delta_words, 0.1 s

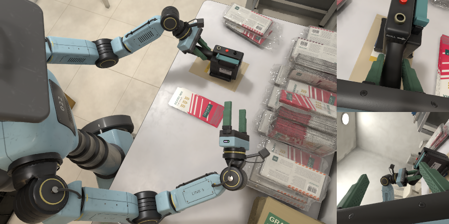R 133 758 281, 9 -12 99, 54 84 5, 95. L 61 908 586, 63 73 -28, -41 1 -91, 32. Camera 999, -9 93 35, 99 10 0

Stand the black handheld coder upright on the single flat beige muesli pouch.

R up 1 away 1 tipaway 0 L left 1 away 2 tipright 1 close 32
